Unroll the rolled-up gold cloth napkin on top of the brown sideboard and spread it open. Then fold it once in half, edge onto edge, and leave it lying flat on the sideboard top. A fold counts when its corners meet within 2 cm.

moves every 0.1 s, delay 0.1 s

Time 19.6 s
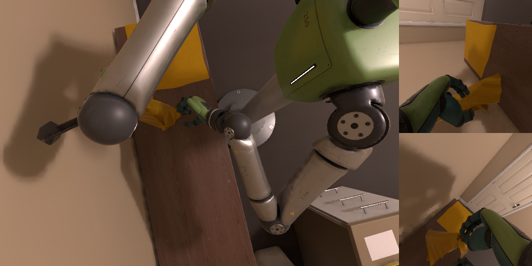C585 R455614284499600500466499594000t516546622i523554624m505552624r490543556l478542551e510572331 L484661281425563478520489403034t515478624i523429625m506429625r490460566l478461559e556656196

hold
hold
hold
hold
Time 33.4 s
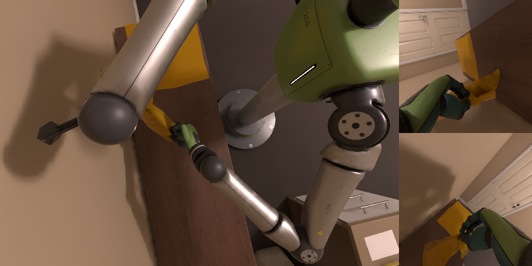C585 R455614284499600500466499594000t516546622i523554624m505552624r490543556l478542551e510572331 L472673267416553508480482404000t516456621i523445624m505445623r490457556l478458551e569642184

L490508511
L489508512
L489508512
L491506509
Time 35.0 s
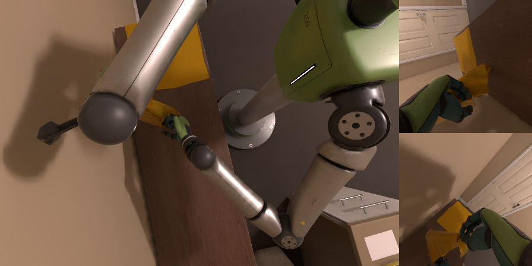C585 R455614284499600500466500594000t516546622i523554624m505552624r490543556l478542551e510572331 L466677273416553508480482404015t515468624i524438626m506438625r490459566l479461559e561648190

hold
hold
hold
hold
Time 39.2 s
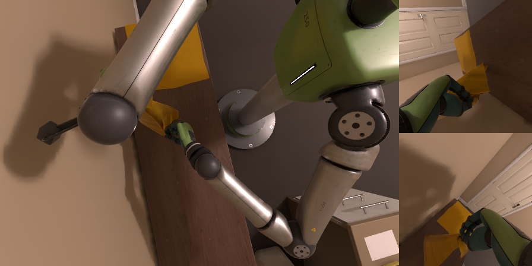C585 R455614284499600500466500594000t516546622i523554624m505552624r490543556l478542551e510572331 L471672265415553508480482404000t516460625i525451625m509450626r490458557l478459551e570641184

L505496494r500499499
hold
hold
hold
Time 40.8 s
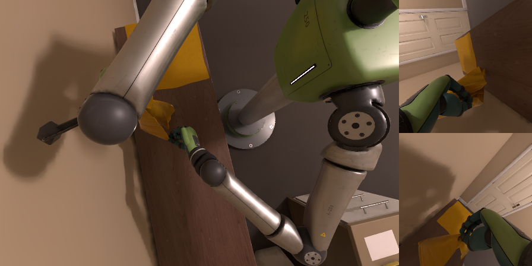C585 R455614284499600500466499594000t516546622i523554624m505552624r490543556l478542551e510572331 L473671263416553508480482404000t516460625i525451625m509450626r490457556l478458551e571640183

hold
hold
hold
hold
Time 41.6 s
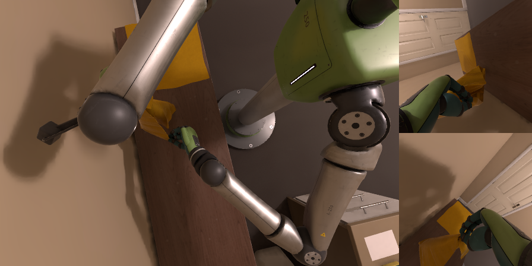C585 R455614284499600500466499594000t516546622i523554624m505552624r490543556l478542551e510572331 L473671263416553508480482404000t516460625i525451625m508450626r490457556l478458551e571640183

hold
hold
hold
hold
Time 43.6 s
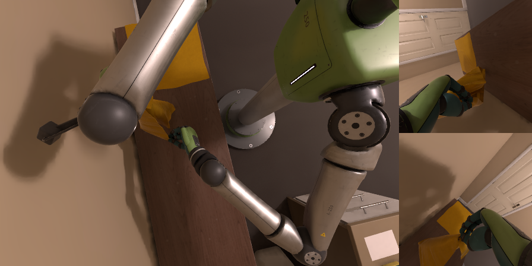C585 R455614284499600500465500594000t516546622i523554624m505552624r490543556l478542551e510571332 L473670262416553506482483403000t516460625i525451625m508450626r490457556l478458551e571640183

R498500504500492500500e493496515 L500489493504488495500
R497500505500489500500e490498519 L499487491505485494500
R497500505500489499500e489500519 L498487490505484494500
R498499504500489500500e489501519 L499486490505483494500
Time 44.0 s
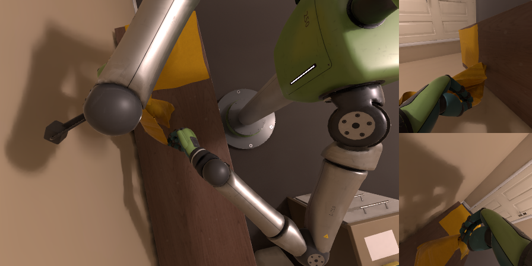C585 R454614286500600500452500588000t516546622i523554624m505552624r490543556l478542551e507570339 L473665258421561493502491400000t516459625i525451625m508450626r490457556l478458551e572638182

R497500504500489500500e490502519 L500485491505483494500
R497500505500489500500e490503518 L499485491505483494500
R497500505500489500500e490504518 L499486490505484494500
R497501504499489500500 L499487490506484494500
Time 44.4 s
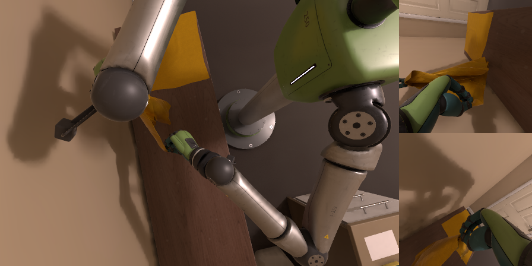C585 R452614288500600500436500577000t516546622i523554624m505552624r490543556l478542551e502571347 L473659253432570478529498404000t516459625i525451625m508450626r490457556l478458551e570638182

R496501504500489500500 L498487491506484493500
R496501505500489500500 L497485491505485493500
R496502505501487501500 L496483488504491494500
R496503505502485503500 L495481486503498495500
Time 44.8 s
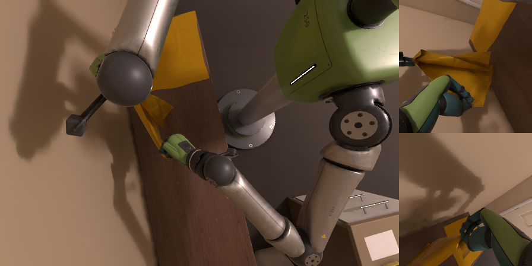C585 R451615290499600500425499566000t516546622i523554624m505552624r490543556l478542551e500571354 L472653249443577472544500410000t516459625i525451625m508450626r490457556l478458551e566637183

R496504505502483504500 L494478484502501495500
R495505505502482504500 L493478485502503494500
R494505505502482504500 L493477486503503494500
R494505504502483505500 L493478486503503495500
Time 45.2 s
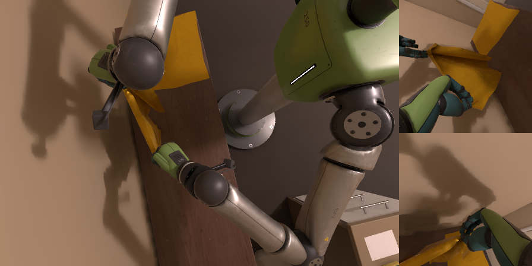C585 R448617292493600503410493543000t516546622i523554624m505552624r490543556l478542551e498571363 L469644242449583477542500409000t516459625i525451625m508450626r490457556l478458551e564632183

R493506505502483505500e498499521 L491479486502503495500
R493506504502483505500e498499521 L489480487502503495500
R492506503501483506500e498502522 L487481489502503496500
R493507502500484507500 L486482492501503498500
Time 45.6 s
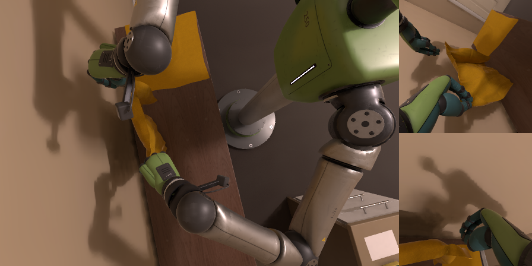C585 R445619294484599502403484518000t516547621i523554624m505551623r490543556l478542551e498571372 L464635237454587482537500407000t516459625i525451625m508450626r490457556l478458551e558630184

R492508503500484507500t499493503i501502501m501502502r500498510l501497509 L484484493500503499500
R495505501500490505500t499496503i501499501m501500502 L489491496
Rm501499502
Rt499500501i500497501
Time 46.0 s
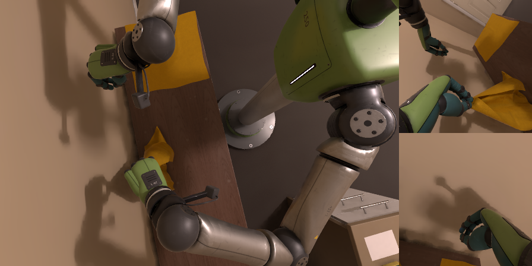C585 R443621294477597500403477504000t516542624i524554625m506552625r490541565l479539559e497573378 L460631235454587483534500406000t516459625i525451625m508450626r490457556l478458551e553628187

Ri500497500m500499500
Rt500504499i499498500m499498499r500500499l500500499
R500500500t500505499i499499499m499497499r500500497l500500497
Ri499499499m500497499
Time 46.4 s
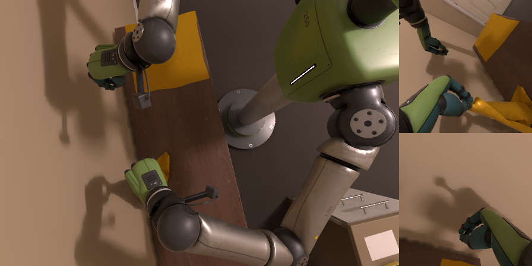C585 R443621294477597500403477504000t516543624i524553626m506551625r490541564l479539559e497573378 L460631235454587483535500406000t516459625i525451625m508450626r490457556l478458551e553628186

Rr500500497l501500497
Rl500501498
Rr500501498
hold
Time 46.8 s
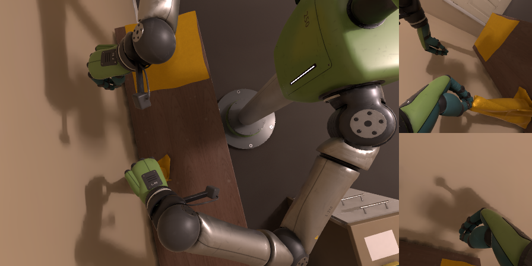C585 R443621294477597500403477504000t516543625i524553625m507551626r490541561l479540555e497573378 L460631235454587483535500406000t516459625i525451625m508450626r490457556l478458551e553628186

hold
hold
hold
hold
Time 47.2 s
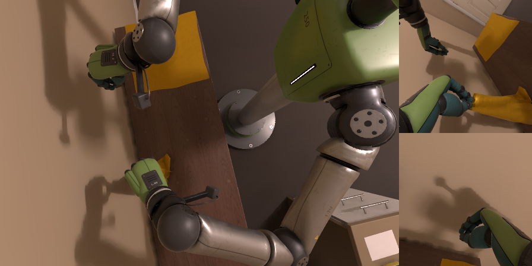C585 R443621294477597500403477504000t516543625i524553625m507551626r490541561l478540555e497573378 L460631235454587483535500406000t516459625i525451625m508450626r490457556l478458551e553628186

hold
hold
hold
hold
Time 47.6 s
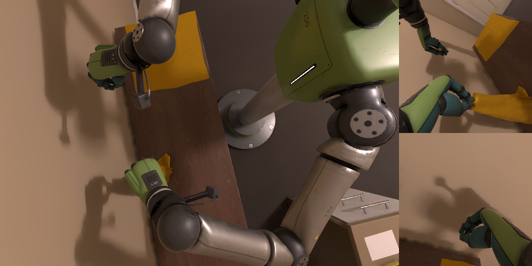C585 R443621294477597500403477504000t516543625i524553625m507551626r490541561l478540555e497573378 L460631235454587483535500406000t516459625i525451625m508450626r490457556l478458551e553628186

Rt500503498
hold
Rm499498498
Rm499498499
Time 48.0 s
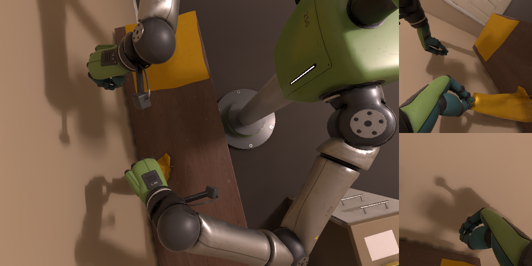C585 R443621294477597500403477504000t516543624i524553625m506550625r490541561l478540555e497573378 L460631235454587483535500406000t516459625i525451625m508450626r490457556l478458551e553628186

hold
hold
Rt500504499
hold
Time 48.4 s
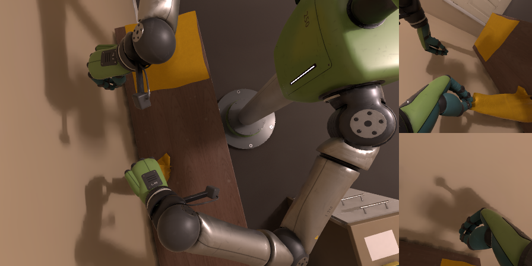C585 R443621294477597500403477504000t516543624i524553625m506550625r490541561l478540555e497573378 L460631235454587483535500406000t516459625i525451625m508450626r490457556l478458551e553628186

hold
hold
hold
hold
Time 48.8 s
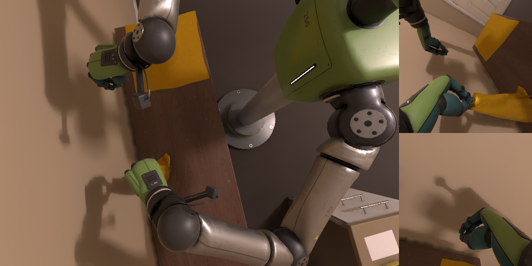C585 R443621294477597500403477504000t516543624i524553625m506550625r490541561l478540555e497573378 L460631235454587483535500406000t516459625i525451625m508450626r490457556l478458551e553628186

hold
hold
hold
hold
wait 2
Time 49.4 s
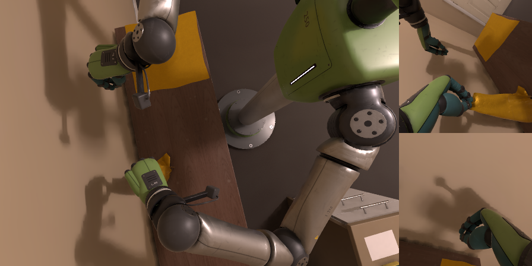C585 R443621294477597500403477504000t516543624i524553625m506550625r490541561l478540555e497573378 L460631235454587483535500406000t516459625i525451625m508450626r490457556l478458551e553628186

hold
hold
hold
hold
R504508500496498499500t500503499 L501496501
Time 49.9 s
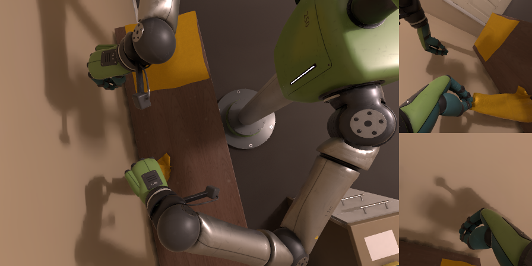C585 R443621294477597500403477504000t516543624i524553625m506550625r490541561l478540555e497573378 L460631235454587483535500406000t516459625i525451625m508450626r490457556l478458551e553628186

R509518499492496497500t499500500i500499500m501501499r500500502l500500501 L501492501
R512527499488495495500t499493500i500504500m501507500r500498503l501499503 L502487503
R515533498485494494500t499496500i500502500m500504500r500498504l501499504 L503485502
R516535499484493494500t499491500i500507500m500508500e494526528 L503484503500499499500
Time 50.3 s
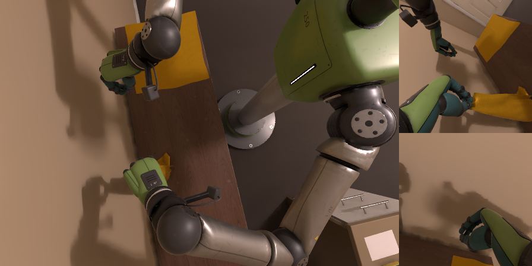C585 R448632293484597482401484500001t515539624i524555625m506555625r490540564l479539558e494581387 L461626236454587483535500406000t516459625i525451625m508450626r490457556l478458551e551626187

R517536499484493494500t500496500i500502500m500503500r500500502e496528528 L503484503
R517536497483493494500t500492500i500507500m500508500e496532525 L503484503
R516535493484493494500t500497500i500503500m500503500 L503485503
R516536489485494494500t500493500i500507500m500507500 L503484504501499500500
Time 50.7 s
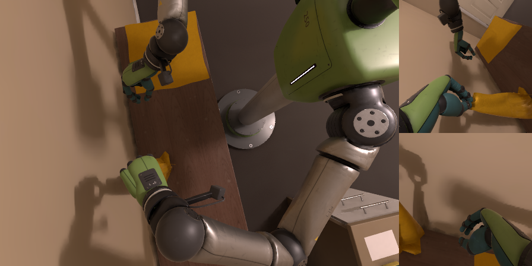C585 R456647290495590457401491493014t515532624i524561625m506562625r491540566l479539559e492594398 L462619237455587482536499407000t516459625i525451625m508450626r490457556l478458551e549623188

R517537484485494494500t500497500i500503500m500502500 L504483504501499499500
R517536481486494495500t500495500i500505500m500505500e497539502 L504483503
R516537479486494495500m500502500e498540498 L504483504500499500500
R515536478486495495500t500495500i500504500m500505500e499543496 L504484504500499500500
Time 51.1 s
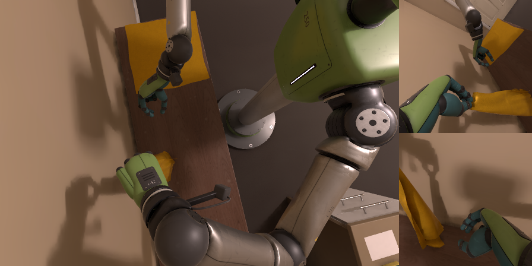C585 R465665280508577437401498484025t515527624i524567625m506567625r491540566l479539559e491612399 L464610239456588482537500407000t516459625i525451625m508450626r490457556l478458551e547620189

R515535479487495495500t500497500m500503500 L504484504500499499500
R512528482489496496500t500497500i500503500m500503500 L504487503
R508519488492497498500 L503491502
R505511493496498499500 L501495501
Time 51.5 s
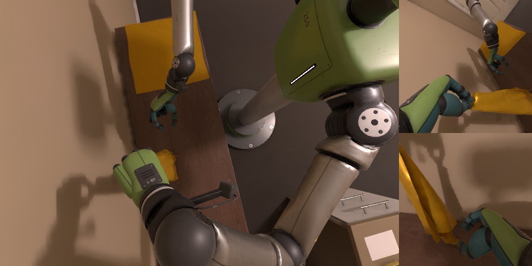C585 R469675273515567427402500479031t515524624i524570625m506570625r491540566l479539559e492629397 L466606240457588482538500407000t516459625i525451625m508450626r490457556l478458551e545617190

hold
R500500500
hold
hold
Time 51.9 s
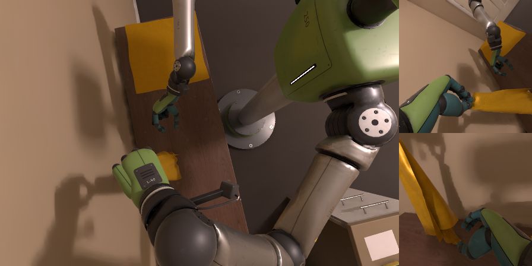C585 R470676272516566427402500479031t515524624i524570625m506570625r491540566l479539559e492630397 L466605240457588482538500407000t516459625i525451625m508450626r490457556l478458551e544617190

hold
hold
hold
hold
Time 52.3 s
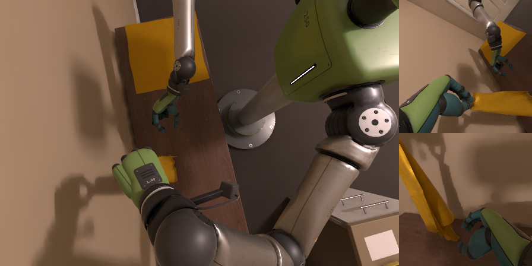C585 R470676272516566427402500479031t515524624i524570625m506570625r491540566l479539559e492630397 L466605240457588482538500407000t516459625i525451625m508450626r490457556l478458551e544617190

hold
hold
hold
hold
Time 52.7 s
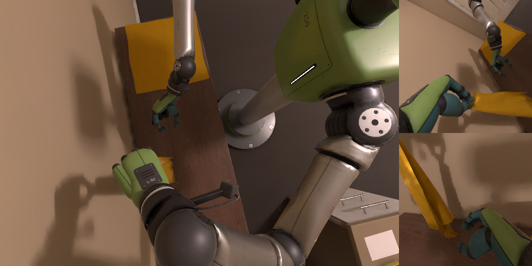C585 R470676272516566427402500479031t515524624i524570625m506570625r491540566l479539559e492630397 L466605240457588482538500407000t516459625i525451625m508450626r490457556l478458551e544617190

hold
hold
hold
hold
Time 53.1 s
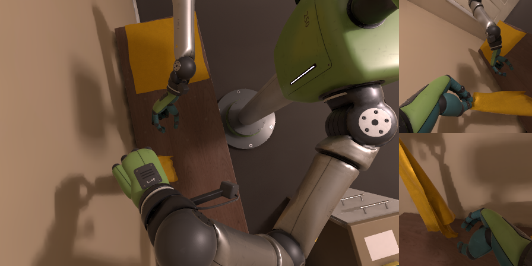C585 R470676272516566427402500479031t515524624i524570625m506570625r491540566l479539559e492630397 L466605240457588482538500407000t516459625i525451625m508450626r490457556l478458551e544617190

hold
hold
hold
hold
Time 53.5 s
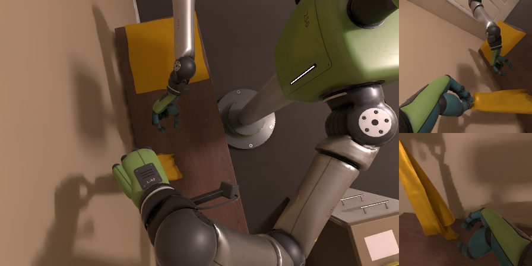C585 R470676272516566427402500479031t515524624i524570625m506570625r491540566l479539559e492630397 L466605240457588482538500407000t516459625i525451625m508450626r490457556l478458551e544617190

hold
hold
hold
hold
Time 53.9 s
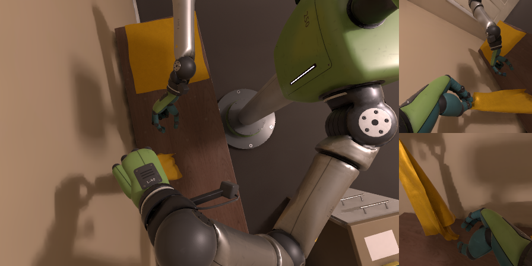C585 R470676272516566427402500479031t515524624i524570625m506570625r491540566l479539559e492630397 L466605240457588482538500407000t516459625i525451625m508450626r490457556l478458551e544617190

hold
hold
hold
hold
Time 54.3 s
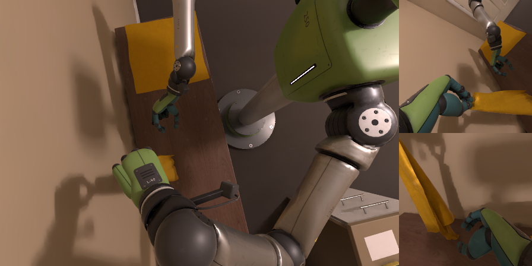C585 R470676272516566427402500479031t515524624i524570625m506570625r491540566l479539559e492630397 L466605240457588482538500407000t516459625i525451625m508450626r490457556l478458551e544617190

hold
hold
hold
hold
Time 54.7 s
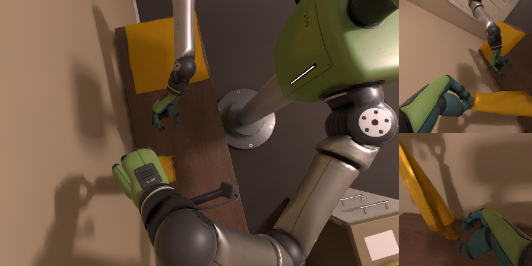C585 R470676272516566427402500479031t515524624i524570625m506570625r491540566l479539559e492630397 L466605240457588482538500407000t516459625i525451625m508450626r490457556l478458551e544617190

hold
hold
hold
hold
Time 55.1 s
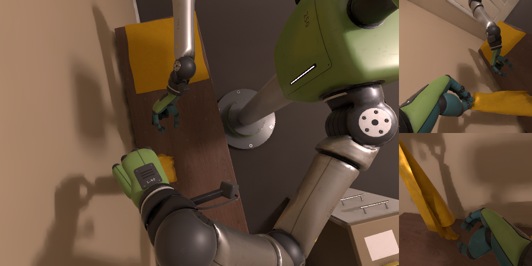C585 R470676272516566427402500479031t515524624i524570625m506570625r491540566l479539559e492630397 L466605240457588482538500407000t516459625i525451625m508450626r490457556l478458551e544617190

hold
hold
hold
hold
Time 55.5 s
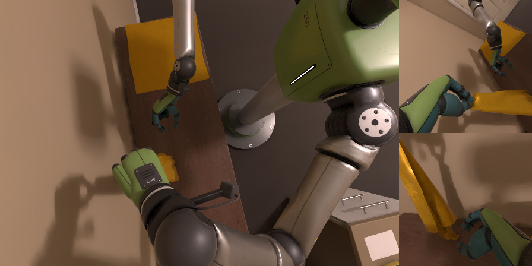C585 R470676272516566427402500479031t515524624i524570625m506570625r491540566l479539559e492630397 L466605240457588482538500407000t516459625i525451625m508450626r490457556l478458551e544617190

hold
hold
hold
hold
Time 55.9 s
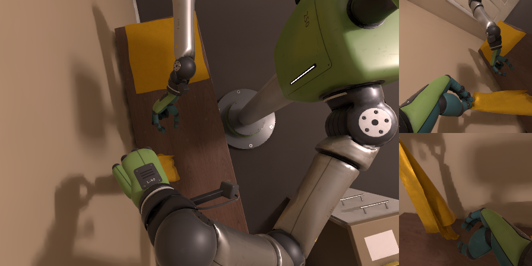C585 R470676272516566427402500479031t515524624i524570625m506570625r491540566l479539559e492630397 L466605240457588482538500407000t516459625i525451625m508450626r490457556l478458551e544617190

hold
hold
hold
hold
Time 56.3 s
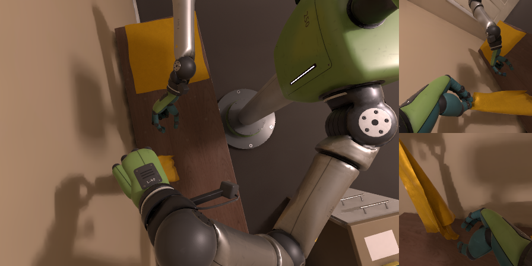C585 R470676272516566427402500479031t515524624i524570625m506570625r491540566l479539559e492630397 L466605240457588482538500407000t516459625i525451625m508450626r490457556l478458551e544617190

hold
hold
hold
hold
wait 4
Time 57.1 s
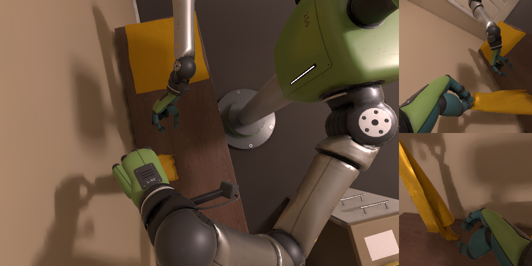C585 R470676272516566427402500479031t515524624i524570625m506570625r491540566l479539559e492630397 L466605240457588482538500407000t516459625i525451625m508450626r490457556l478458551e544617190

hold
hold
hold
hold
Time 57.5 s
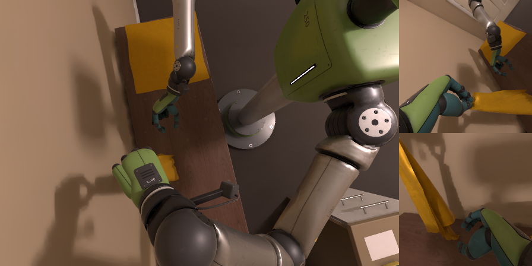C585 R470676272516566427402500479031t515524624i524570625m506570625r491540566l479539559e492630397 L466605240457588482538500407000t516459625i525451625m508450626r490457556l478458551e544617190

hold
hold
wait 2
R502501497499504500500
R505502494499508500500t501501500
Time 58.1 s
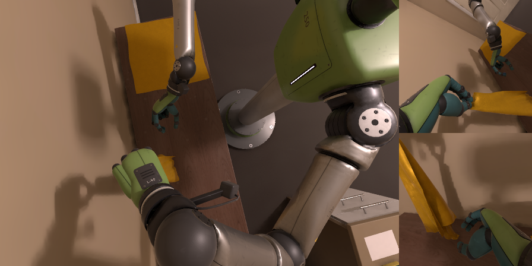C585 R470676272514566426402500481032t515524624i524570625m506570625r491540566l479539559e492632397 L466605240457588482538500407000t516459625i525451625m508450626r490457556l478458551e544617190

R508504491499512500500t501500500e502520486
R510504489498516500500e503524480
R510504488497517501500i500499500e504526476
R510504488497517501500e504524473
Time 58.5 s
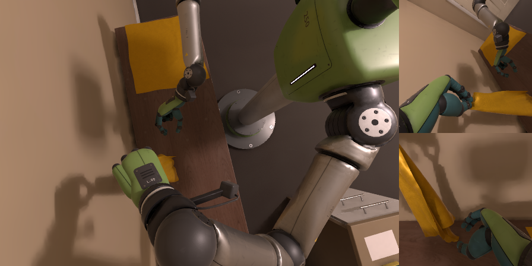C585 R473677268500564423400500499031t515524624i524570625m506570625r491540566l479539559e493641389 L466605240457588482538500407000t516459625i525451625m508450626r490457556l478458551e544617190

R510505488498517500500
R509505487498517500500t500501500m500499500
R507505487498517501500t500503500i500499500m500498500
R506506486498517501500t500501500m500499500e509516463
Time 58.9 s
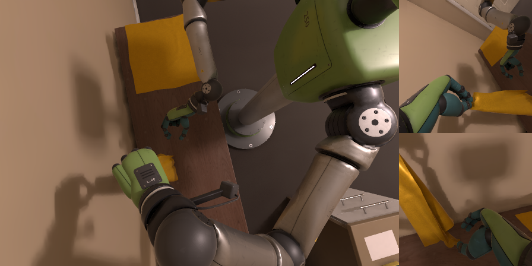C585 R476679263480562424403499525030t515524624i524569625m506570625r491540566l479539559e496651375 L466605240457588482538500407000t516459625i525451625m508450626r490457556l478458551e544617190

R504507485498517501500t500502500i500498500m500498500
R502508484498517501500t499499500i500499500m500499500e516521462
R500508484498517500500t500503500i500499500m500498500e522525462
R499508484498517500500t500499500i500501500m500501500e525524463
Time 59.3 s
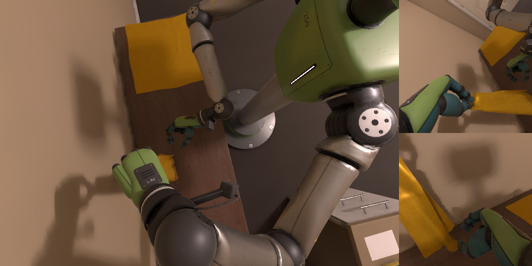C585 R476682255458559431414500552027t515526624i524568625m506568625r491540566l479539559e503659358 L466605240457588482538500407000t516459625i525451625m508450626r490457556l478458551e544617190

R499506487498513501500m500501500e519515471
R500504491499510501500
R500502496
hold
